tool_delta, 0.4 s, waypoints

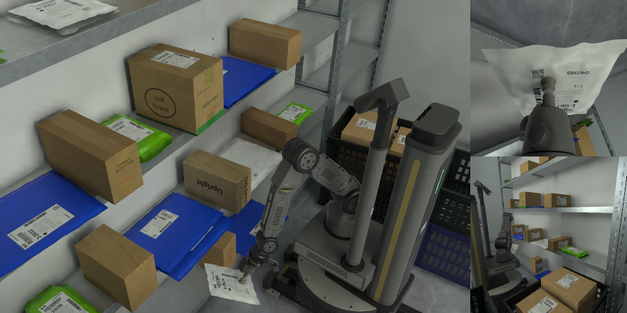R 18 1402 1087, -47 84 -26, 35 -10 -93, 0. Base. Camera 1781, 0 60 80, 100 0 0

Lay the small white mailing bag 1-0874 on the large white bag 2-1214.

R483549367490508485500 B500500500
